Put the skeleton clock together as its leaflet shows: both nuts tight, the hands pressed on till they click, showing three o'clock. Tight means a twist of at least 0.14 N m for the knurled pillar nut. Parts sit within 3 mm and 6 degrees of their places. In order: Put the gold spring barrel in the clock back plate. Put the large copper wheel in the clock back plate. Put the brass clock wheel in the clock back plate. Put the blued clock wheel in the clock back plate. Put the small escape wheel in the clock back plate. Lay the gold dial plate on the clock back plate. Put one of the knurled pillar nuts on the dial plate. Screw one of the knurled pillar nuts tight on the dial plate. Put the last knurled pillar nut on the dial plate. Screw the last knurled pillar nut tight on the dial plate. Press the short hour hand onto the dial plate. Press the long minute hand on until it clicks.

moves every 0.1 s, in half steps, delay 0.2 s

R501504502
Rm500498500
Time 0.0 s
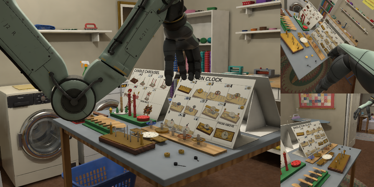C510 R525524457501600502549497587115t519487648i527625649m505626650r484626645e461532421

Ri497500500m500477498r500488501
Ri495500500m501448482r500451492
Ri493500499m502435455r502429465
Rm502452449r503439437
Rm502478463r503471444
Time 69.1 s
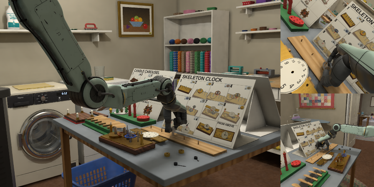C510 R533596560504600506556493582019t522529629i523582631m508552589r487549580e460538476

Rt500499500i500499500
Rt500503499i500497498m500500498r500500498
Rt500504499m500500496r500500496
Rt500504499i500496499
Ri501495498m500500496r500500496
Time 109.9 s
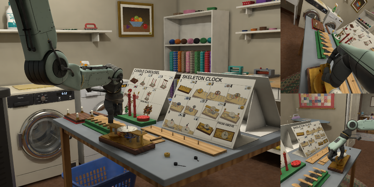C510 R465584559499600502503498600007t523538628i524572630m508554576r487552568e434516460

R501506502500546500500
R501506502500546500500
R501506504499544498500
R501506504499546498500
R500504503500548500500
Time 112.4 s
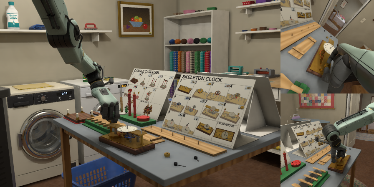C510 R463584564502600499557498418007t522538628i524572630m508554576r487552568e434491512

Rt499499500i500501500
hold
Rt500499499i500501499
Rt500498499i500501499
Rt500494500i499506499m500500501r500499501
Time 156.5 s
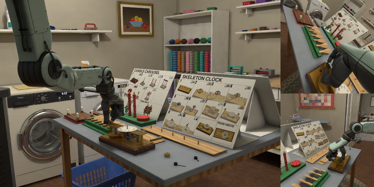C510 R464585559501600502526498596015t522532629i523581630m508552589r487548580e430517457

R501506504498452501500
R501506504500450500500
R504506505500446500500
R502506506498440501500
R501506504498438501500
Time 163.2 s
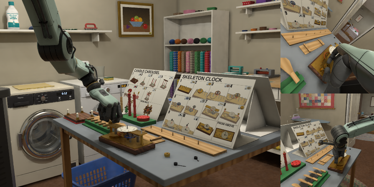C510 R462585563503600500577498436006t521538627i524573630m508553576r486551567e431500502

Rt503505499m500501499
hold
hold
Rt502503500i501494498
Rt500501500i500498500
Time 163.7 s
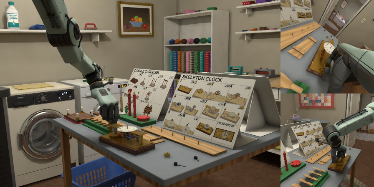C510 R462585564503600499558498418006t522538627i524573630m508554576r486551567e434490513

Rt499500500i500501500
Rt500499500
Rt500498500i500501500
Rt500498500i500501500
Rt500495502i500503500
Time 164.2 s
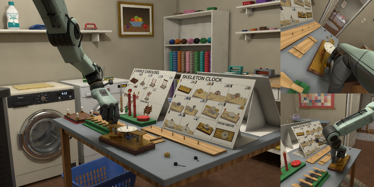C510 R462586564502600499558498418008t521538627i524575630m508554575r486551567e434490514

Rt500496500i499504499
hold
Rt500499500i499503500m500499505r500498505
R503512513500492500500t501499501i500501501m500499507r501497507
R503512510500470500500m500500507r501497508
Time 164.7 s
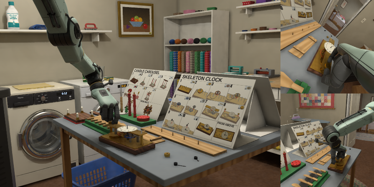C510 R462586565502600499558498418015t521533627i523580630m508554576r486551567e434489514

R502510506497448500500m500500507r501499507
R503506500499434498500m500500507r500500505
R503506500500426500500m500499506r500501504
R503506500500424500500
R504506505502420499500r500500501
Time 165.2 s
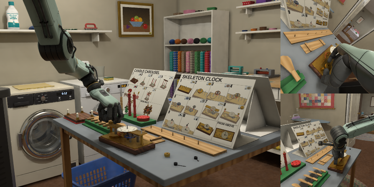C510 R461586563502600499587497450016t522532628i523580631m508553587r487548578e430501500

R504508505502418499500
R502506503503422500500
R502504503503428500500
R502504503503432500500
R504506505503438500500
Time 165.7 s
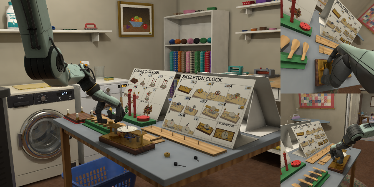C510 R461585561502600500597498522015t522532628i523580631m508552589r487548579e428514473

R504506505502446499500
R502506506502450499500
R501506504501450502500
R501506504501452502500
R502506503501454502500
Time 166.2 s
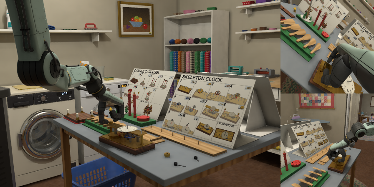C510 R462585560502600501571498571015t522532628i523580631m508552589r487548579e429517459

R502504503501456502500
R504504505501456502500
R501504504500454500500
R502504506500454500500
R504504505501454502500
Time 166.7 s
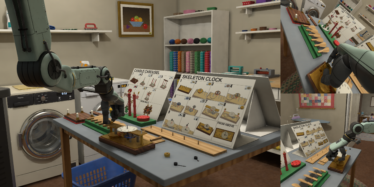C510 R464585559501600502533498594015t522532628i523580631m508552589r487548579e430517457

R502506503500452503500
R502506503498452501500
R501504504500450500500
R501506504498444501500
R502506506498440501500
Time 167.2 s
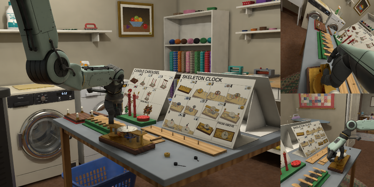C510 R465585559500600502488498599015t522532628i523580631m508552589r487548579e435516461

R502506506498438501500
R504506505498432501500
R502506506498424501500
R502506506498424501500
R503508507497426500500
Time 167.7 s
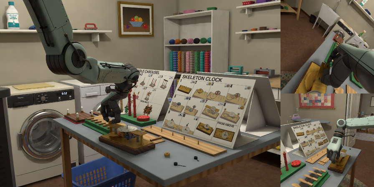C510 R466585560499600502432498573015t522532628i523580631m508552589r487548579e445511475

R505510509497426500500
R505508509497438500500
R503508510497454500500
R505510509497474500500
R505510509498490501500
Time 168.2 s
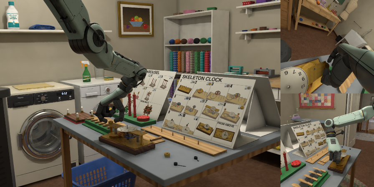C510 R467585562498600501401498517015t522532628i523580631m508552589r487548579e457496498

hold
hold
Ri500499500
Rt500504501i500496500
R507512512i500495500
Rt500504500i501495500
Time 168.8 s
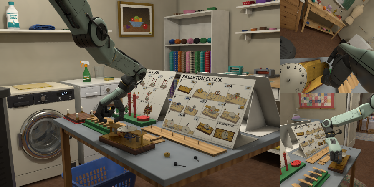C510 R467585562498600500400498509015t522532628i523580631m508552589r487548579e459491503

Rt500503500i501495500
Ri501495500
Rt500502500i500500499
Rt500498499i500498499
Rt501503498i501495497m500500498r500500498
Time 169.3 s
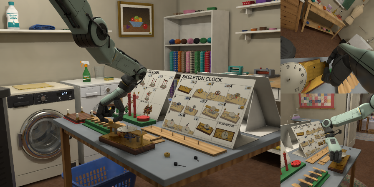C510 R467585562498600500400498509007t522537629i524574631m508552589r487548579e460491503

Ri501493498m500499496r500500496
Rt500504498
Rt500502499i500496499m500500496r500500496
Rr500501498
R507514509
hold
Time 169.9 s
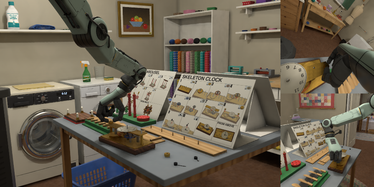C510 R467585562498600500400498509006t522537628i524573630m508552585r487548575e459491503

R507512509500512500500
R507512509500526500500
R507510505500546500500
R505508503500566500500
R504508502501574502500
R504510502501578502500
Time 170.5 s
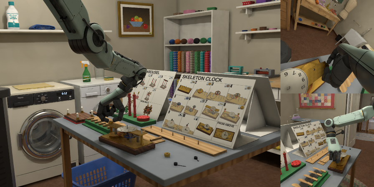C510 R467585562498600500404499529006t522538628i524573630m508552584r487549574e456498495

R503510500501580502500
R503510500500576500500
R501510502502570499500
R501510502502564499500
R500510500503560500500
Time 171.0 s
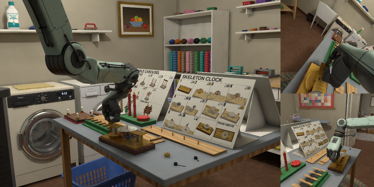C510 R466584560498600500448499585006t522538628i524572630m508552584r487549574e443512473

R501510502502556499500
R500510503500550500500
R500512503500548500500
R500512503500546500500
R500512503500546500500
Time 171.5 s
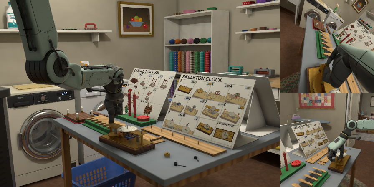C510 R465584559499600502501498600006t521537628i524572630m508552584r487549574e434516461

R498512504500546500500
R498512504500546497500
R498512504499546498500
R498512504500546500500
R498512504500548500500
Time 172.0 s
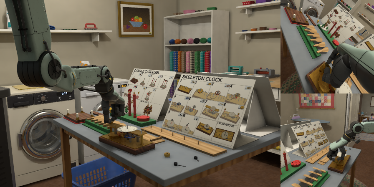C510 R464585559500600502544498590006t521538627i524572630m508552584r487549574e430517457

R498514504499550498500
R497512505499552498500t503501500
R498512507499554498500
R498514507500558500500
R498514507500564500500t503503500i501495498m500500499r500500499
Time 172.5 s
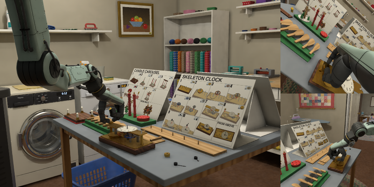C510 R462585560501600502580498560006t521538627i524572630m508552584r487549574e428517460

R498514507497568500500
R496514508497566500500
R496514508497562500500t502504499m500501498r500501499
R496514508498558501500i501494497
R496514508498556501500
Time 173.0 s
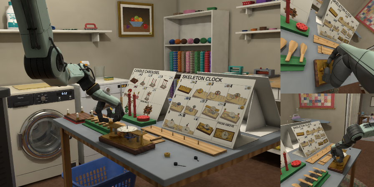C510 R461585561503600502600497504006t522538628i524573630m508552583r487549573e428513475

R498514510497556500500t502505499i501492497m500500498r500500498
R499514511497556500500
R498516514498556501500t503506499m500500498r500500498
R498518517500556503500t503507498i502491496m500500498r500501498
R498520517500552503500
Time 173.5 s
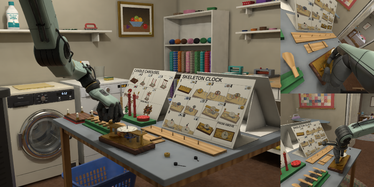C510 R462585563503600500587497451006t522538627i524573630m508553580r487550571e429504495

R499520518498546501500t503508498i502489496m500501498r500501498
R499520518498530501500
hold
hold
Rt502506498i501490496m500500499r500500499
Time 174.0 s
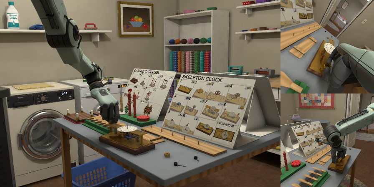C510 R462585564503600499558498419006t522539627i524574630m508554577r487551568e434490513

Rt501503499i501496498
Rt499500500i501500500m500500501r500500501
Rt499499500i500501500m500500501r500500501
hold
Rt500498500i499500500
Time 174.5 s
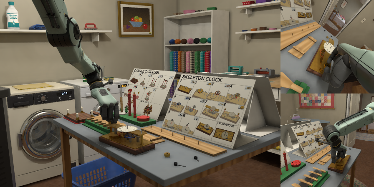C510 R462585564502600499558498418006t523539627i524574630m508554576r487551568e434490513

Rt501497501i500501500
Rt501495500i500504500
Rt500497500i500504500
hold
Rt500499501m500499504r500498504
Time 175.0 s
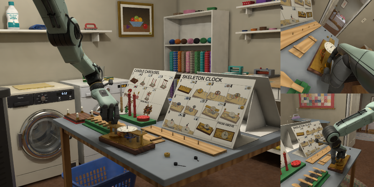C510 R462586565502600499558498419012t523535628i524577630m508554577r487551569e434489514

R504512512498480501500t500499501m500500507r500498507
R505510509497454500500m500500507r500497508
R501508502499436498500t500499501m499500507r500499506
R501504502502428499500m499499505r500500504
R503504500502428499500m500499504
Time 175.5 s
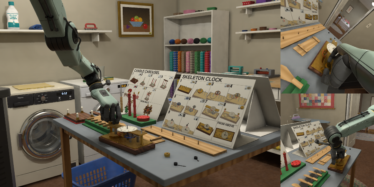C510 R462586565502600498571498429015t522533628i524580630m508554583r487549575e432495508

R504506502500440500500r500500502
R504508505500458500500
R502508506502478499500m500500501
hold
hold
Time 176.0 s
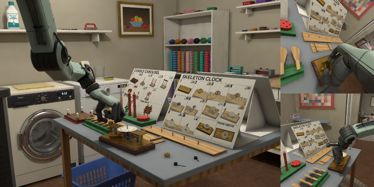C510 R461585563502600499598498480015t522532629i524580630m508553589r487549580e428509485

hold
hold
hold
hold
R501508504
hold
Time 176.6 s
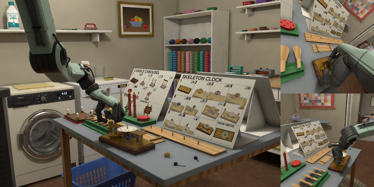C510 R461585563503600500598497483015t522532629i524580630m508553590r487548580e428510483

hold
hold
R502504503t500504500i500497500
R501502502t500505500i500496500
Ri500496500
Ri500496500
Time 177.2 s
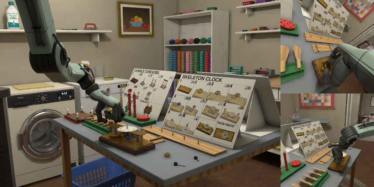C510 R461585562503600500598497483013t522534629i524579630m508553590r487548580e428510483

Ri501496501
Rt500501500i500500501
Rt500502498i500496498m500500498r500500499
R501506504500502500500t501507496i501491495m500499496r500500496
R501506504500512500500t501511494i502487493
R501506504500524500500m500500496r500500496
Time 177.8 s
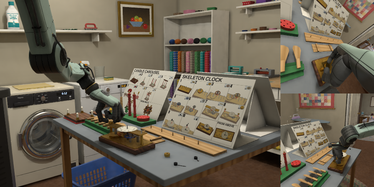C510 R461585562503600500598497483007t522538628i524575630m508553589r487548579e428510483

R499506506500536500500t502513495i503486494m500500496r500500497
R499506506498542501500t501509497i502490496m500500496r500500497
R501508507498542501500t501506498i501492497m500500496r500500497
R499510508500542500500t501508497i501491496m500500496r500501497
R500510510500542500500t502510496i502489495m500500496r500501497
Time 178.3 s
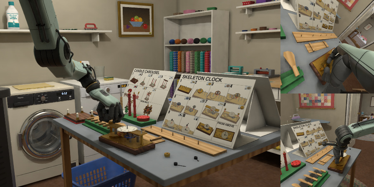C510 R461585563502600500589498454005t522538628i525573630m508552582r487549573e429506492

R500512510498542501500t502511495i503488494m500500497r500501497
R500514513498544501500t502513495i502486493m500501497r500501497
R501516514500540500500t502514494i502485492
R501516514500524500500m500502498r499501498
Rr499502499
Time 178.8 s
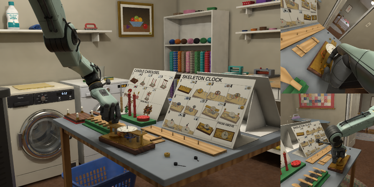C510 R462585564503600499563498422006t522539628i524574630m508553577r487550569e433494508

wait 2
Rt501507497i501492496r500499500
Rt499500500i500499500
Rt500499500i500501500
hold
Rt500499500i500501500
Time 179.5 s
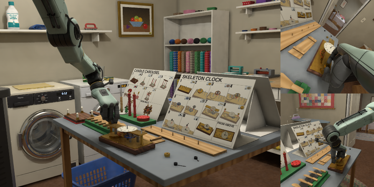C510 R462585564503600499557498418007t522538628i524574630m508554575r486551567e434490513

Rt500498500i500501500
Rt500494500i499505499m500500501r500500501
R503512513t500493501i499506500m500499506r501498506
Rt500496501i499505500m500497509r501497508
Rt501500501i500501501m500498509r501497508
R503512510498486501500m500500507r500500506
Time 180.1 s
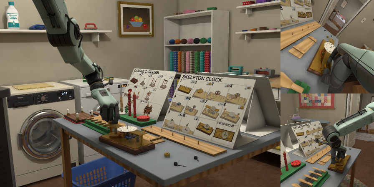C510 R462586564502600499558498418016t522532628i523579630m508554577r486550569e434490513

R503510510498460501500i500499500m500501505r500500504
R504508505499440498500r500501503
R503504500499428498500m500500502
R501504502500424500500
R502506503502422499500
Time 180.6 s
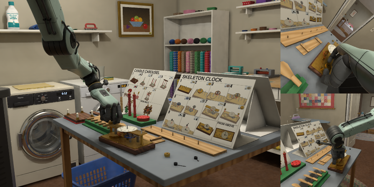C510 R462586564502600499577498437016t523532629i523580631m508553588r487548579e431499503

R504506505502420499500
R502504503502422499500
R502504503503438500500
R502504503503458500500
R502506506502480499500
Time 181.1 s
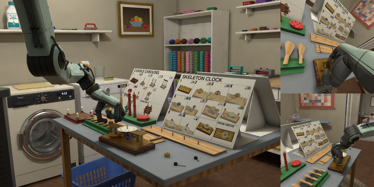C510 R461585562502600500600498507015t523532629i523580631m508552589r487549579e428513476

R502508506500494500500
R501506504
hold
Rt499501500i500498500
Rt500505500i501495500
